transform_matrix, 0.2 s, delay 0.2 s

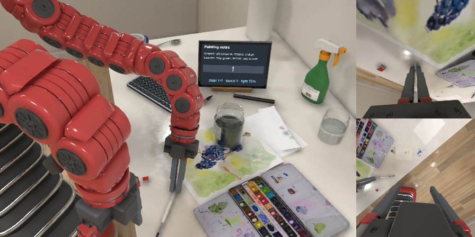R 694 -161 1008, 0 0 -100, 0 -100 0, 80. L 619 118 766, 11 -46 -88, 97 23 0, 6. Camera 931 -345 1528, -40 62 -68, 85 52 -2
right matrix: 1.000 -0.001 -0.003 0.694 -0.001 -1.000 0.000 -0.161 -0.003 0.000 -1.000 1.008; gripper: 0.080
left matrix: -0.208 0.972 0.107 0.619 0.858 0.234 -0.458 0.118 -0.470 -0.003 -0.883 0.766; gripper: 0.006

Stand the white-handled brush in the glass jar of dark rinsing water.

right matrix: 1.000 0.000 -0.001 0.694 0.000 -1.000 -0.001 -0.161 -0.001 0.001 -1.000 1.008
left matrix: -0.062 0.992 0.113 0.634 0.938 0.097 -0.332 0.153 -0.340 0.086 -0.937 0.845; gripper: 0.000
